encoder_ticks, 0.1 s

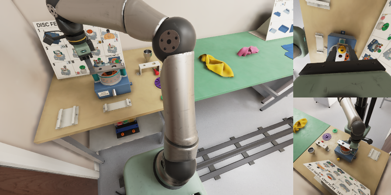R joints 12 29 64 77 -26 89 -56, 493 250 158, 0 0 -100, 97 26 0, 36. Torso joints 330. Base. Camera 5 128 485, 59 -18 -79, -29 -96 0
2188,2381,2772,2927,1753,3061,1405,36,330,0,0,2048

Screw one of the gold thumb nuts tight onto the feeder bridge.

2212,2408,2832,2927,1714,3075,1138,36,331,0,0,2048
